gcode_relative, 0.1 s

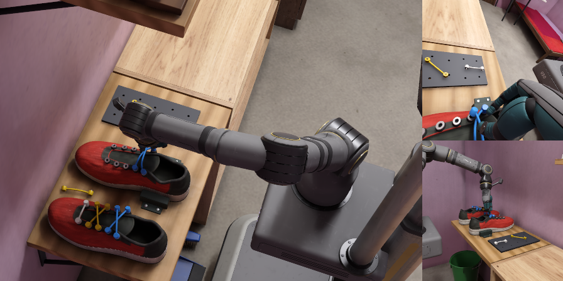R 469 67 122, 31 5 -95, -69 -67 -26, 7, tips 13 25 104, 13 53 105, 5 37 62. Base. Camera 217 901 1515, 7 -54 -84, -95 -30 11

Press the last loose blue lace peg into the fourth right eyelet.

G91 G1 X-0.5 Y-1.4 Z0.0 A3.0 B0.8 C5.2 S6.6
